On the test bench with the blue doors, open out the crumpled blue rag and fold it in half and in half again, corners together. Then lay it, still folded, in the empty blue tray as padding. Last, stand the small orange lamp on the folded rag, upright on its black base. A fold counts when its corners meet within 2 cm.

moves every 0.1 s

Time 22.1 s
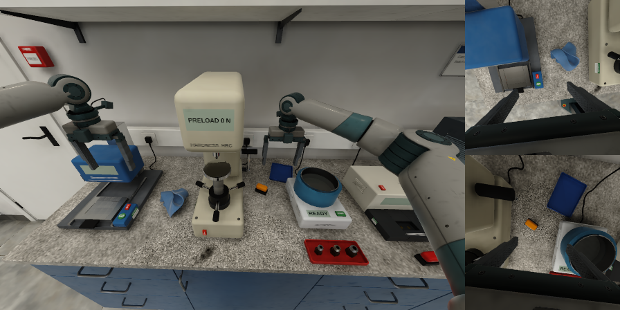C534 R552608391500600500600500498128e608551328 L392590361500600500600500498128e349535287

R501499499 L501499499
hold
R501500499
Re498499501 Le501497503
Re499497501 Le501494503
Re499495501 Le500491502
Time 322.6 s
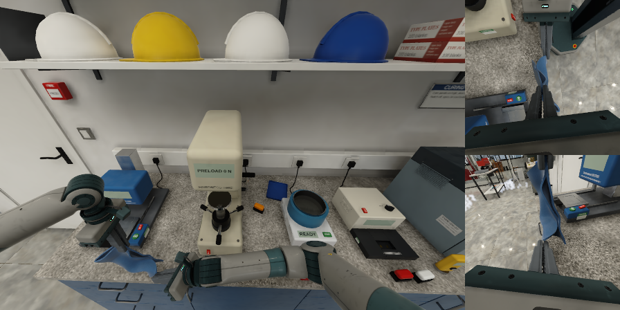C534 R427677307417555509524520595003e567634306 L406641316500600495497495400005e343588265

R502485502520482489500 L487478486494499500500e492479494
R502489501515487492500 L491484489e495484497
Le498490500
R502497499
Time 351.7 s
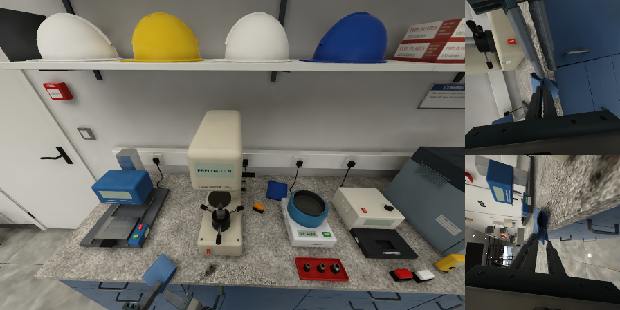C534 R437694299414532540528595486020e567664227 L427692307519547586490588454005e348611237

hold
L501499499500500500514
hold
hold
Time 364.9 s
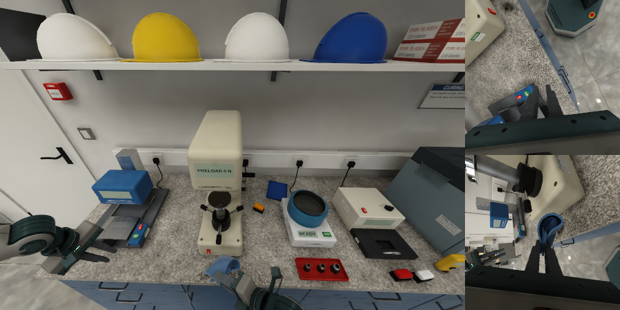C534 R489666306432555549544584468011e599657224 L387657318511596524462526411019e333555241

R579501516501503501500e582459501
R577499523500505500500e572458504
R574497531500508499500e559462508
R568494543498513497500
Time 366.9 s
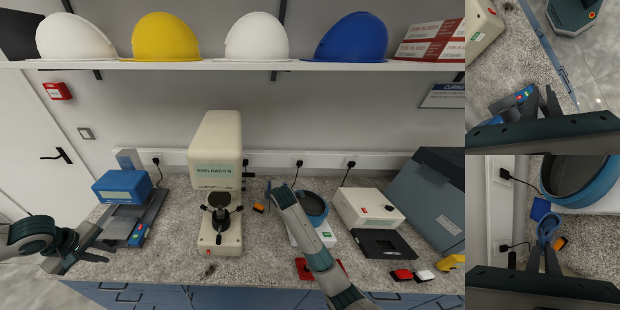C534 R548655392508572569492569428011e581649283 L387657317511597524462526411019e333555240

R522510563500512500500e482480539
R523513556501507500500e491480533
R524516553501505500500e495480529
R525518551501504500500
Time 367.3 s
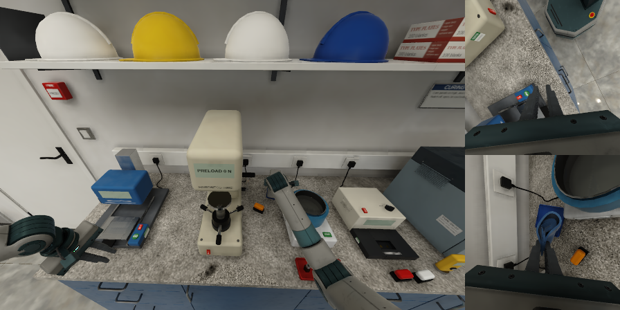C534 R555659411516572567484569429011e577643295 L387657317511596524462526411019e333555240

R526519551501504500500
R526520551501503500500
R526520551501503500500
R525520551501503500500
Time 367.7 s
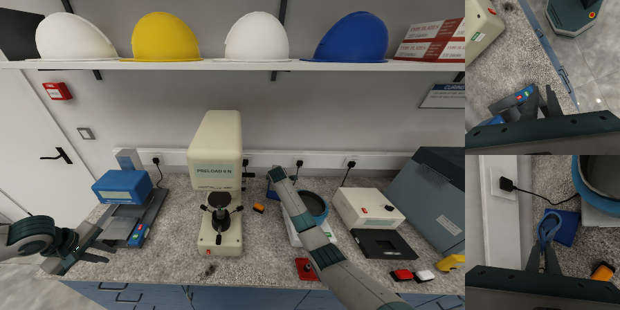C534 R562665428519572566481569430011e575636304 L387657317511596524462526411019e333555240

R525519548501503500500
R519513534
R511507518e497483517
R504503506500501501500e500491508
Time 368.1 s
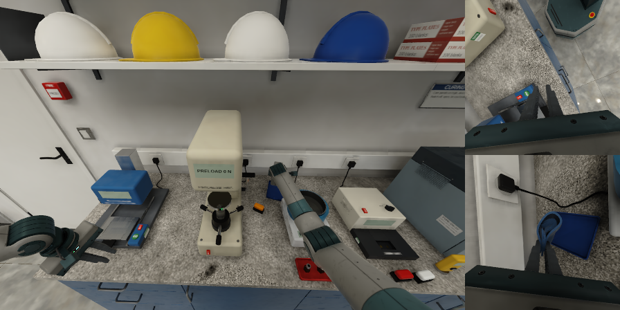C534 R568670440521572566479569431011e572627312 L387657317511596524462526411019e333555239

Re501494505
hold
R501499499
hold
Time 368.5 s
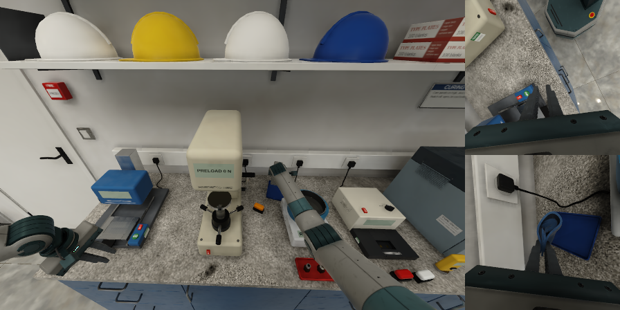C534 R568670441521572566479569431011e572626313 L387657317511596524462526411019e333555240

R502502500501499500500
R502512503501495500500
R502522504501492501500
R500527501500491501500
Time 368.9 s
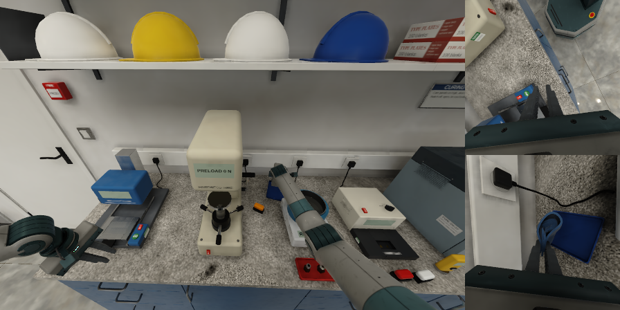C534 R569673442518572567481570431011e573626313 L387657317511596524462526411019e333555240

R498526496500493501500
R496523491
R495520487501498500500
R494518485501500500500
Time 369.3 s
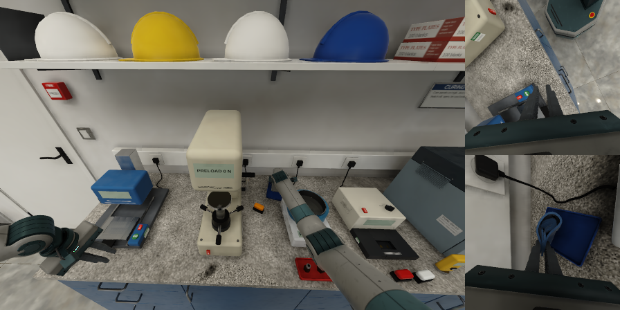C534 R567682440514572568485570430011e574629310 L387657317511596524462526411019e333555240

R494517484501502500500
R494516484502503500500
R494515484502503500500
R494514485502503500500
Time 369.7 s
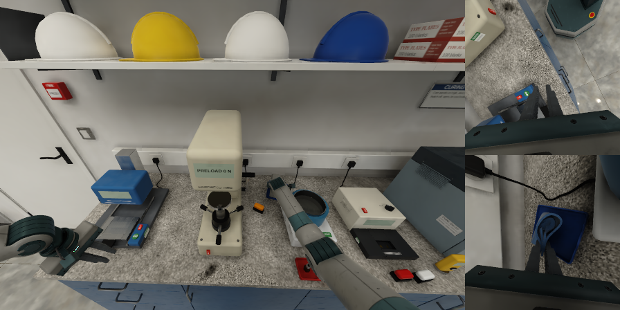C534 R565687435516571569484571431011e572634306 L387657317511596524462526411019e333555240

R494513487503503499500
R494512488503503499500
R495511489503503499500
R497507492
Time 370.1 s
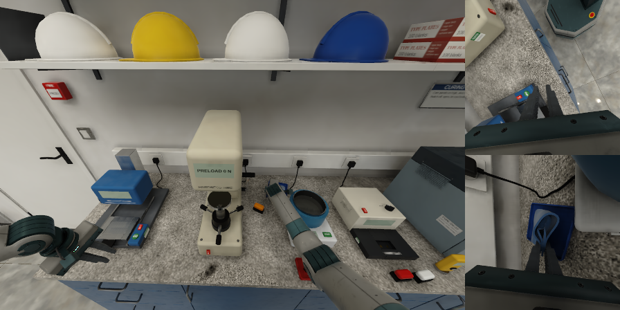C534 R563691432518569570483573434011e570638302 L387657317511596524462526411019e333555240

hold
hold
hold
hold
R501500498500501501521
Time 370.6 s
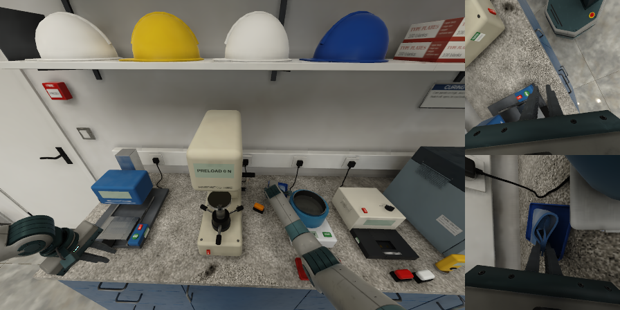C534 R563692431519568571483574434011e570639301 L387657317511596524462526411019e333555240

hold
R501499499
R501498499500500500500
hold
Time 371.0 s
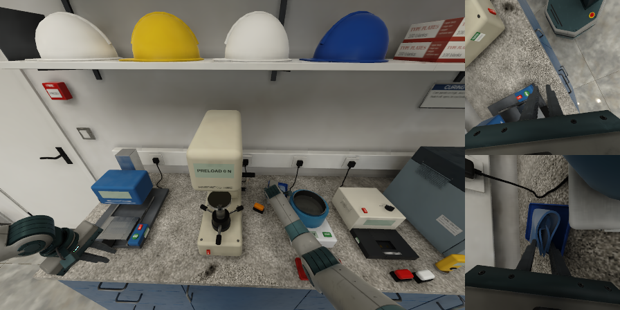C534 R563692431519568571482573435032e569639301 L387657317511596524462526411019e333555240

R501497498
R500496496
R499495493
R499493490
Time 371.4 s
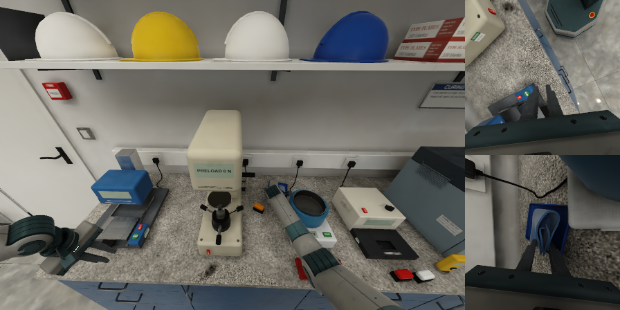C534 R562692430519568571482573434032e570640300 L387657317511596524462526411019e333555240

R498491487e506505492
R498489486
R497489485
R497487485
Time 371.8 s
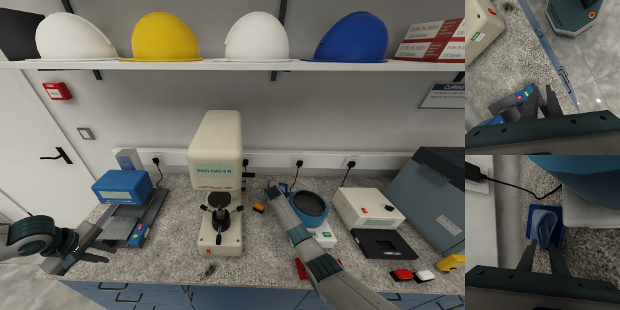C534 R562689427519568571482573434032e572642297 L387657317511596524462526411019e333555240

R496481484
R496475483
R496468483
R497467485
